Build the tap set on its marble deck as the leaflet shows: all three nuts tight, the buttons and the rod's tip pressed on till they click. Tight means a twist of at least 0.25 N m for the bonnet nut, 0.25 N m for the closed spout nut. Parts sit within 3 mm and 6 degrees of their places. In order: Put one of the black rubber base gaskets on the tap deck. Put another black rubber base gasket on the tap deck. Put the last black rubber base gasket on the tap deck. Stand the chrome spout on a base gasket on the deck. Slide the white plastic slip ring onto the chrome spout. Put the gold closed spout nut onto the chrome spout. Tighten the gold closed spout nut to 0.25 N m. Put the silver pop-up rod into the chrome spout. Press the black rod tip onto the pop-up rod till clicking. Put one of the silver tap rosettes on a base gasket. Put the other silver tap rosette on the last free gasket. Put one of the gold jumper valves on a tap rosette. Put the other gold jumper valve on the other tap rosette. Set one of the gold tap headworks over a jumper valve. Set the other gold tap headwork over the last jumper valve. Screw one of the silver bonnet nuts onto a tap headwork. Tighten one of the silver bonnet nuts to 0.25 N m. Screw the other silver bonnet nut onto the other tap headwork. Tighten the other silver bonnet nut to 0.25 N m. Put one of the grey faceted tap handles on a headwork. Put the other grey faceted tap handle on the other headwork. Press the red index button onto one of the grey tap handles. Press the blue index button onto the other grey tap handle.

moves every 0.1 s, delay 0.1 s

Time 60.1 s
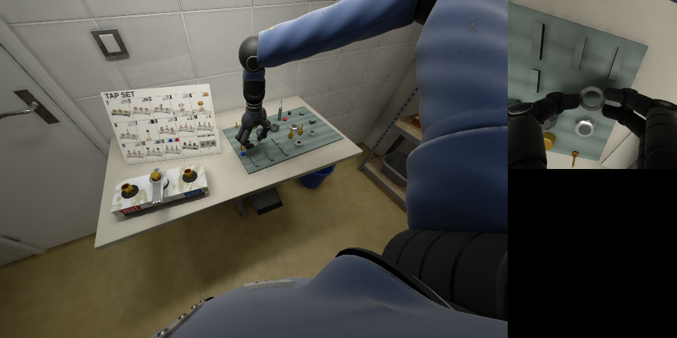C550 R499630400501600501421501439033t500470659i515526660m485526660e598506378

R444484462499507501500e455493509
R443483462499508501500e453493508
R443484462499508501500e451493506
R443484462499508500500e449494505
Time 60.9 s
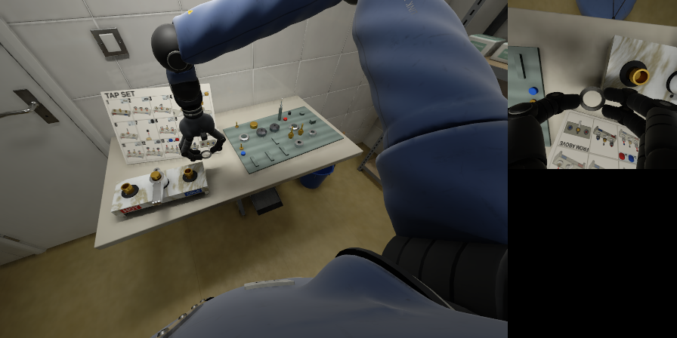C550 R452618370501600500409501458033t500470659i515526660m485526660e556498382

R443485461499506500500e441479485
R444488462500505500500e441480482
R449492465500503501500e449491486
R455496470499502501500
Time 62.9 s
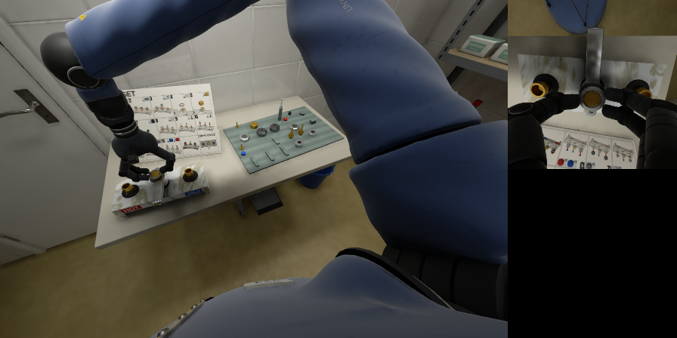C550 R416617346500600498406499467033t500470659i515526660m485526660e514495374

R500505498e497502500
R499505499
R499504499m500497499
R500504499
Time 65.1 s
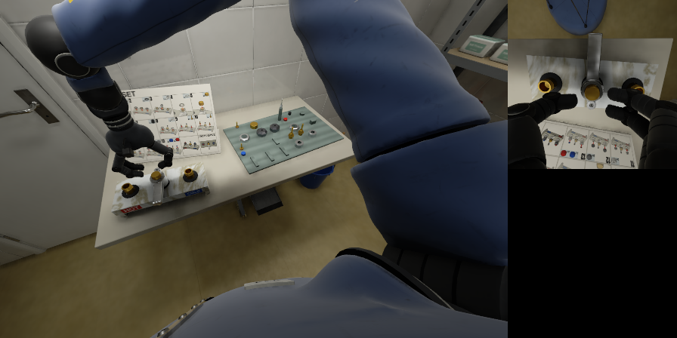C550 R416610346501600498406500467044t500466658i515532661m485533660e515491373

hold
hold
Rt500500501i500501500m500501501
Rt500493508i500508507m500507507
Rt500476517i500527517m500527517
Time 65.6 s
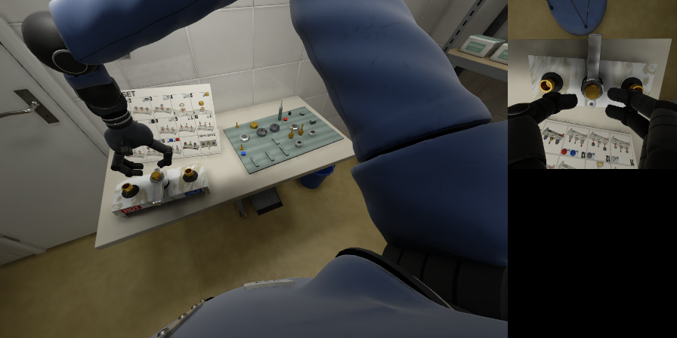C550 R416609346501600498406500467044t500465659i515532661m485533660e516490373

Rt500458519i500540518m500540518
Rt500452510i500544511m500544511
hold
Rt500483498
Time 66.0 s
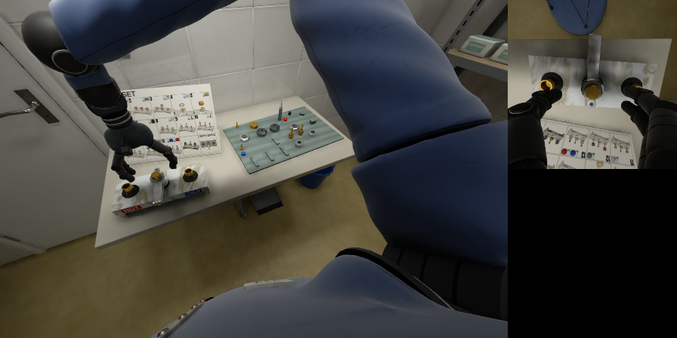C550 R416609346501600498406500467123t500426679i515572680m485572680e515490373

Rt500494498i500508498m500508498
hold
R501499500t500504500i500498499m500497499
R506497507t500512500i500489500m500488500e509497501
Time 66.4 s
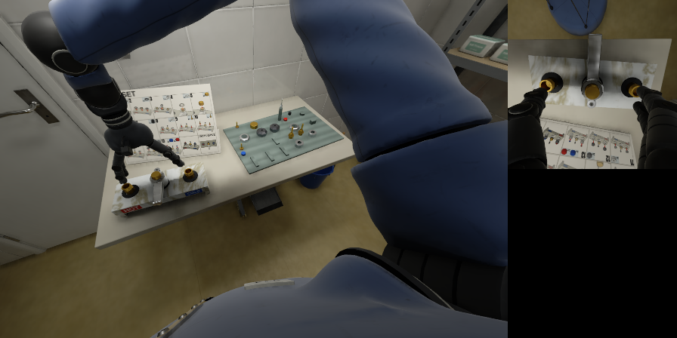C550 R416609346501600498406500467152t500409677i515589678m485588678e515490373

R513496515t500513500i500488500
R522496525500499500500t500510500i500489500m500489500
R530498533500498500500t500507499i500490499m500489499
R537502540500496500500t500506500i500489500m500489500e542501510
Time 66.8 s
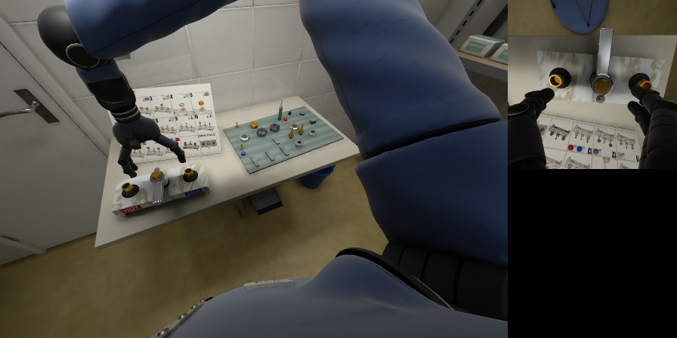C550 R421608352501600498406500466131t500422677i515576679m485576678e522489374

R541506543500494500500t500506500i500489500m500489500e544501509
R543509544501493500500t500507500i500488500m500488500e545502508
R544509545501492500500t500507500i500489500m500488500e545505508
R543510544501491500500t500508500i500489500m500488500e543506506
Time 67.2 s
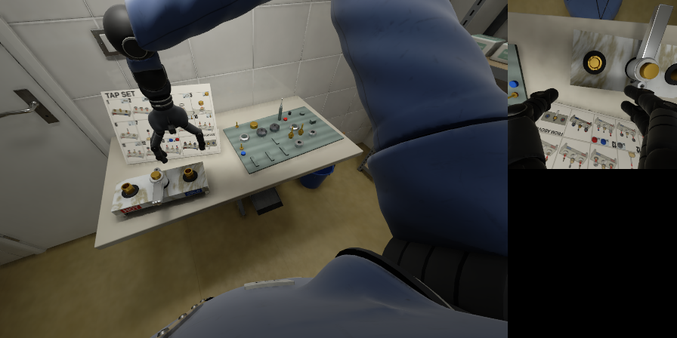C550 R438611370500600498409499459111t500429677i515563678m485562678e540489378

R543510544501490500500t500509500i500488500m500488500e540505504
R543510543501490500500t500509500i500488500m500488500e539506503
R544509545501489501500t500509500i500488500m500488500e539507502
R543510545501489501500t500509500i500488500m500488500e535507501
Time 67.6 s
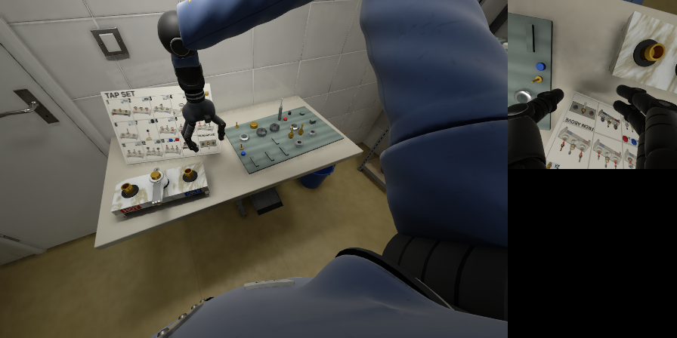C550 R456615389500600498416498446086t500440677i515549678m485548678e558491379

R543509547501489500500t500509500i500489500m500495500
R541509546501490500500t500511500i500495500m500495500
R539509547501490500500t500511500i500495500m500496500e524508500
R539510549501491500500t500512500e520507500
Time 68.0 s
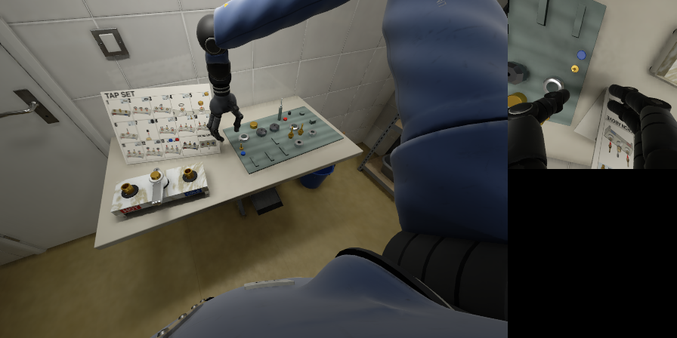C550 R474620408499600497425497434065t500450677i515537678m485538678e572494379

R537509550501492500500t500501500m500498500e516513503
R535510552501493500500t500504499i500496499m500495499e517525507
R532510551501494500500i500499500m500499500
R528509546501496500500t500506499i500498499m500498499
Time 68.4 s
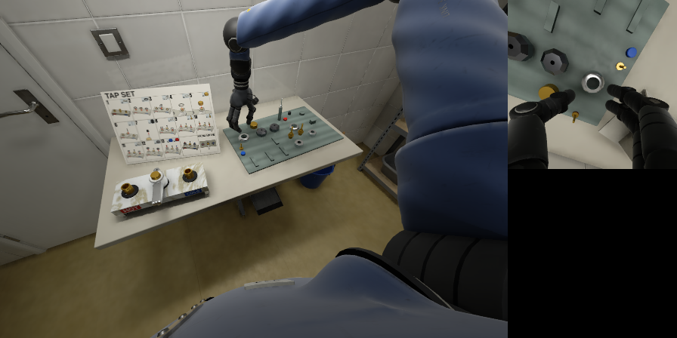C550 R490624429498600497434496425054t500458677i515534678m485535678e580499380

R521506538t500503500i500501500m500502500
R515504529i500499500m500499500
R508502520t500501501i500502501m500501501
R503500510
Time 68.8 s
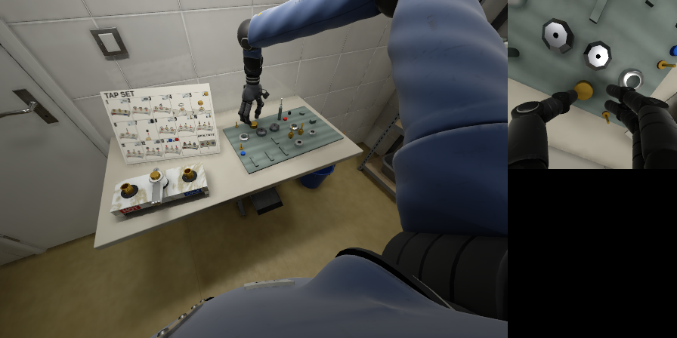C550 R500628446498600497437496422048t500463676i515533678m485534678e580504382

Rt500501500m500501500
Ri500501500
hold
hold
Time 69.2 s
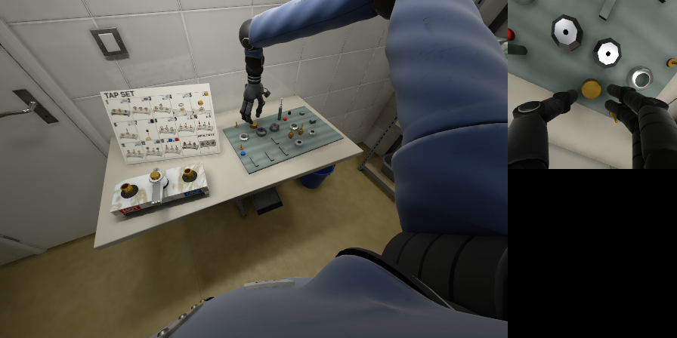C550 R501628449498600497437497423048t500464677i515534679m485534678e580505382

hold
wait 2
R500508499500499500500e499513505
R501517500501499499500e501524508
R501521500e501526508
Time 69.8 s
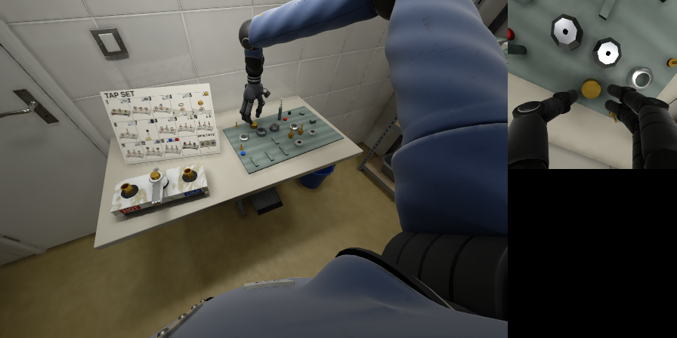C550 R501629449498600498437497422048t500464676i515535678m485534678e580506383

R500517500e499517505
R500510499
R500506498t500504500i500495500m500496500
R499502498t500505500i500494500m500495500
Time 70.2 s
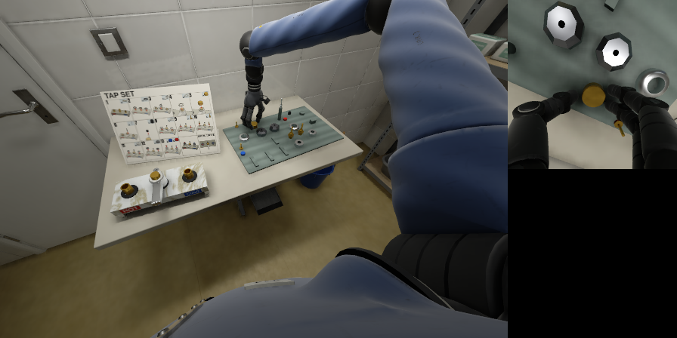C550 R501637450499600498437498422048t500464676i515535678m485534678e580513384

hold
Rt500505500i500494500m500495500
Rt500505500i500494500m500495500
Ri500494500
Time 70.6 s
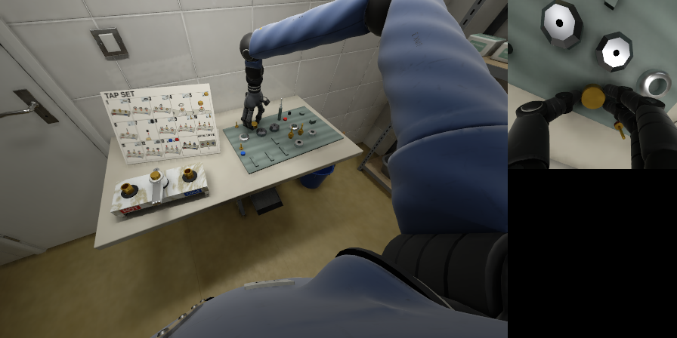C550 R501638450499600498437498422038t500469676i515529678m485529678e580513385

Rt500499500i500499499m500499500
R500498499t500507498i500494498m500495499
R500496499t500515495i500488496m500490497
R499491499t500522492i500483494m500485495
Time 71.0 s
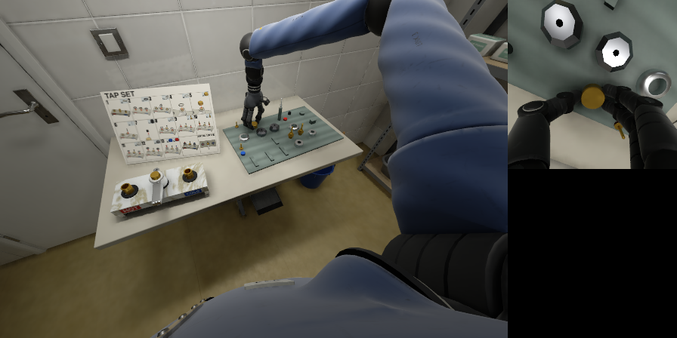C550 R501638450499600499437498422034t500470677i515527678m485527678e580513385

R498486497i500484495
R495485486500499500500i500483495m500485495
R491487472500497500500
R486486459500493500500
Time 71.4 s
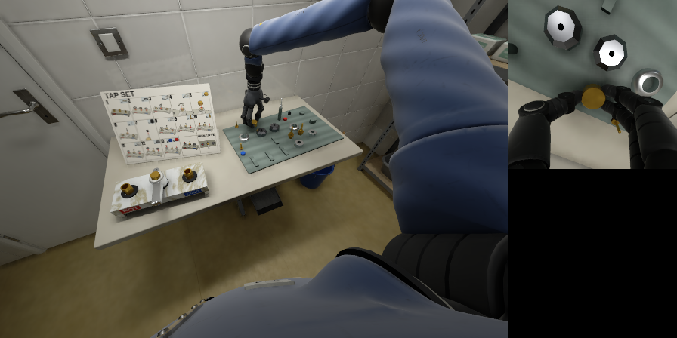C550 R500634447499600498438498422031t500472676i515526678m485526678e581511384

R481484450500488500500e504487495
R476484445499482500500e498484495
R473485442499476500500e493483496
R471485442499469500500e488482496
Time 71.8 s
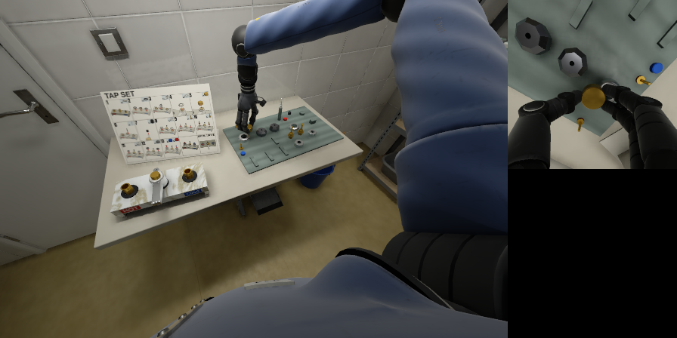C550 R493629429499600499452498412031t500472676i515526678m485526678e584505381

R469485443499464500500
R466486445499460500500
R463485445499457500500
R462485447499455500500e466477495
